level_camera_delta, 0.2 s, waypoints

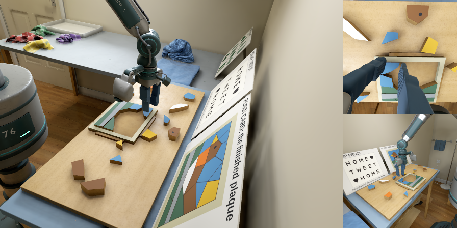R -53 471 694, 0 100 0, -58 0 -82, 34. Camera 554, 5 58 81, 100 -9 0

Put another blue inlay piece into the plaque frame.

R506498500500525500500
